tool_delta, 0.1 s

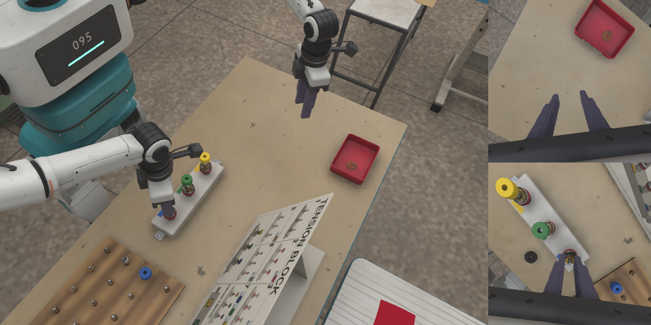R -158 847 443, 0 100 0, 23 0 -97, 18. L 187 786 724, 0 100 0, 21 0 -98, 44. Base. Camera 915, 3 83 56, 100 -3 0

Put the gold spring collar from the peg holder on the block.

R500500507500500500496 L500500500 B500500500
